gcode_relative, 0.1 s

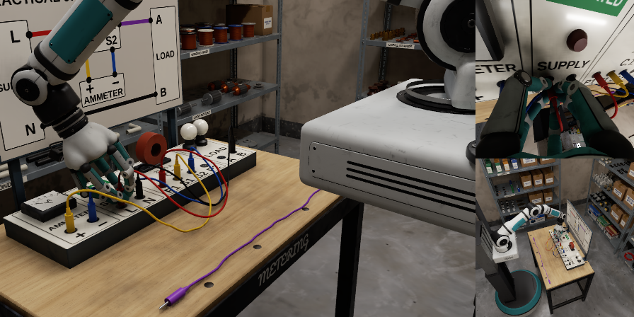R 584 170 867, -34 -36 -87, -57 -66 50, 9, tips 0 -22 143, 9 -3 145, 4 5 143, -6 7 143, -10 -1 146. Base. Camera -137 677 1267, 61 -71 -36, -76 -65 -1

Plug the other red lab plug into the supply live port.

G91 G1 X-0.1 Y0.3 Z-2.7 A0.0 B0.0 C0.0 S11.5
